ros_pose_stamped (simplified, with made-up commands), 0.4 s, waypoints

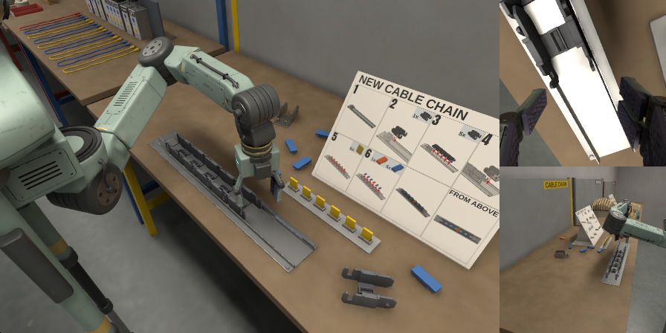R 522 -203 81, 0 0 -100, 91 -42 0, 75. Base. Camera 182 -585 643, 47 57 -67, 75 -67 -4
pose: {position: {x: 0.5223, y: -0.2032, z: 0.0812}, orientation: {x: -0.844, y: -0.536, z: 0.000, w: 0.001}}
gripper: {position: 0.0748}
base: {forward: 0.0000, left: 0.0000, turn_left: 0.000}

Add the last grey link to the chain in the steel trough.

pose: {position: {x: 0.5291, y: -0.2880, z: 0.0806}, orientation: {x: -0.964, y: -0.266, z: -0.001, w: -0.001}}
gripper: {position: 0.0804}
base: {forward: 0.0001, left: -0.0002, turn_left: 0.000}
